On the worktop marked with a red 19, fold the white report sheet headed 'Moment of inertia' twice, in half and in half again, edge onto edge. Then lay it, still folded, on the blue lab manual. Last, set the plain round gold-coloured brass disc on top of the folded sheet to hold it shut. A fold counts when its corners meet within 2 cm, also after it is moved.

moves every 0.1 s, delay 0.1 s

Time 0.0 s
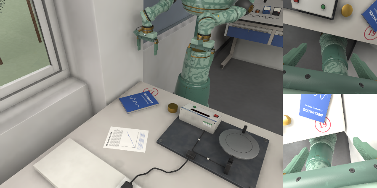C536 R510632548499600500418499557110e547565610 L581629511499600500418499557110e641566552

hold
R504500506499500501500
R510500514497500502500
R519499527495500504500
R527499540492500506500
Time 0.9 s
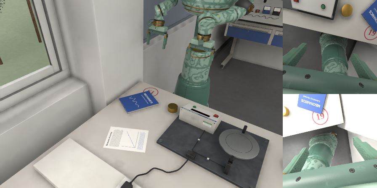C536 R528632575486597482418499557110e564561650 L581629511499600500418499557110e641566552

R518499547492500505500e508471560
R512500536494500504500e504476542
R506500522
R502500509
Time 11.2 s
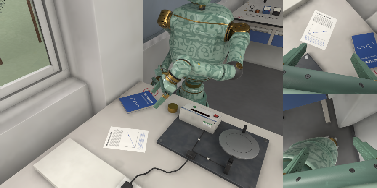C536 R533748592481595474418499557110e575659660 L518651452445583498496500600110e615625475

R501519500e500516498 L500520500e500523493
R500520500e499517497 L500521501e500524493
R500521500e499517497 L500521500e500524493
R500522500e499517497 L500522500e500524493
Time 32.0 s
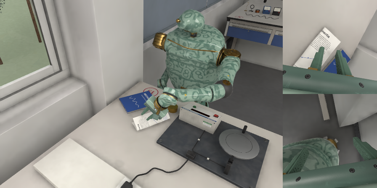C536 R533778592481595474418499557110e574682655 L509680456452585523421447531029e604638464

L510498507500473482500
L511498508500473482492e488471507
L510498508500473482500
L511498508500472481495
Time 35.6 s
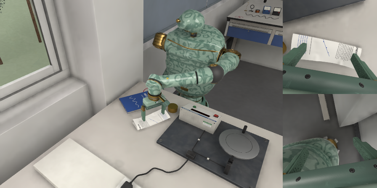C536 R533778592481595474418499557110e574682655 L520687464500600500412500452110e592624472

hold
hold
hold
L500508503
L500517506
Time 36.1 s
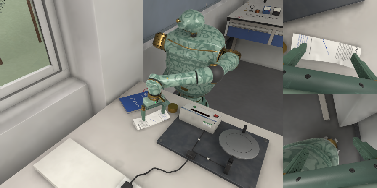C536 R533778592481595474418499557110e574682655 L520689464500600500412500452110e592624472

L499523508
L498524509e495509502
L498521508
L499516505
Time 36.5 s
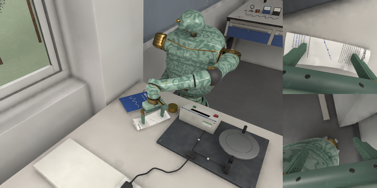C536 R533778592481595474418499557110e574682655 L519698467500600500412500453110e590628472

L499514503
L499512502
L499510502
hold
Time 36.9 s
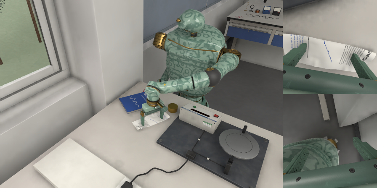C536 R533778592481595474418499557110e574682655 L519700468500600499412500452110e589630473

hold
hold
L500509502501500500490
L500508502501500500490
L500507502500500500490
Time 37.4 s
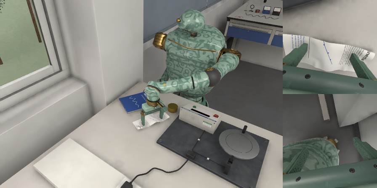C536 R533778592481595474418499557110e574683655 L518700468500600500412500452100e589630473

L500506501500500500490
L500505501500500500490
L500504500500500500490
L500504500500500500490
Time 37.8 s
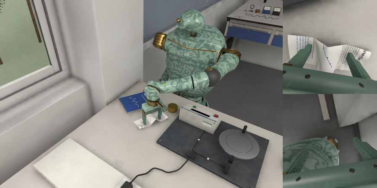C536 R533778592481595474418499557110e574683655 L518700468500600500412500452081e589630473

L500503500500500500490
L500504500500500500490
L500504500500500500490
L501504500500500500490
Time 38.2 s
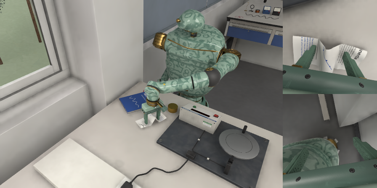C536 R533778592481595474418499557110e574682655 L518700468500600500412500452061e589630473

L501503500500500500490
L500502500500500500490
L500502500500500500490
L500502500500501500490
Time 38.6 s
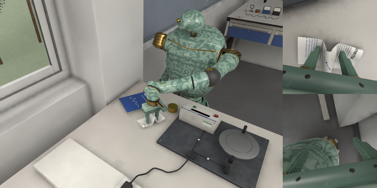C536 R533778592481595474418499557110e574682655 L518700468500600500412500452042e589630473

L500503500500501500490
L500503500500500500490
L501503500500500500490
L501503500500500500490
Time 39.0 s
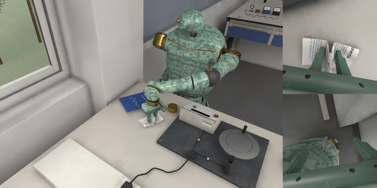C536 R533778592481595474418499557110e574682655 L518700468500600500412500453022e589630473

L501503500500500500490
L500503500500500500491
L500502500500500500494
hold
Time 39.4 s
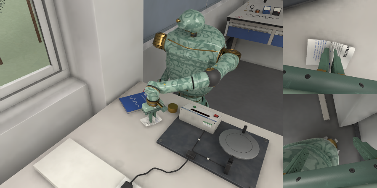C536 R533778592481595474418499557110e574682655 L518700468500600500412499453004e589630473

hold
L501501500
L501500500
hold
L500499500
L500498500
L500496501500500500495
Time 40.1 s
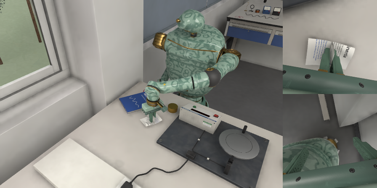C536 R533778592481595474418499557110e574682655 L518700468500600500412500453003e590630472

L500492501
L501487500
L501479500
L500471500
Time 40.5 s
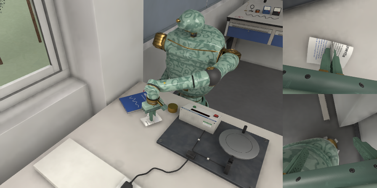C536 R533778592481595474418499557110e574682655 L518697468500600500412500453002e590628472

L500464500
L500465500
L500477500
L500491501
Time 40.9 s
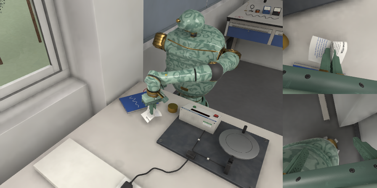C536 R533778592481595474418499557110e574682655 L518682468499600500412499453002e591620473

hold
L501500500
L500500500
L496499506499502504500
L491498515499506511500
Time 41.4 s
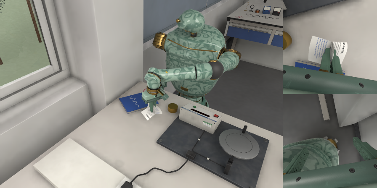C536 R533778592481595474418499557110e574682655 L518682468499600500412499453002e591619473

L485496526497510519500
L479494536496514525500
L476494541496516529500
L475495543496516531500
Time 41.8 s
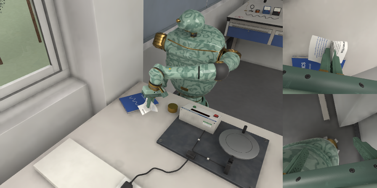C536 R533778592481595474418500557110e574682655 L511680480471596497410471468002e599620468

L476498544496516531500
L476500545496517531500
L477503545496517531500
L478505544496517530500
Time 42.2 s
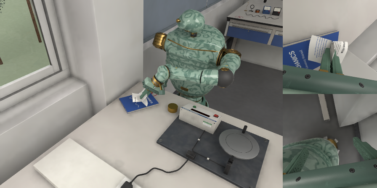C536 R533778592481595474418500557110e574682655 L500679499433574503426433492002e602632465

L485506538497514526500
L493508529497511520500e506556504
L504511515498506509500e509538502
L513515504498502499500
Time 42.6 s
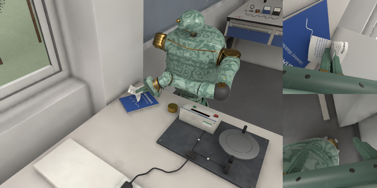C536 R533778592481595474418499557110e574683655 L495682513414549515452413507002e604652466

L518515498498501494500
L519515497498500492500
L519514496499500492500
L517514497499500493500
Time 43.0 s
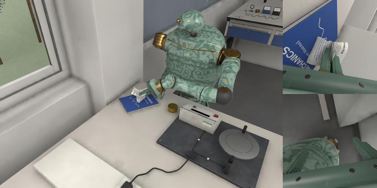C536 R533778592481595474418499557110e574682655 L503688512418556514445417510002e608651464

L511508498499500496500
L505503500
hold
hold
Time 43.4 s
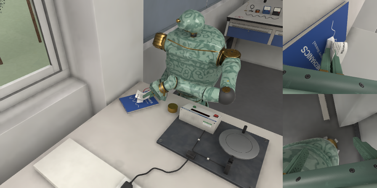C536 R533778592481595474418499557110e574683655 L507691512421560514441420510002e610651463

L503500499
L507501499
L511502498
L513504498
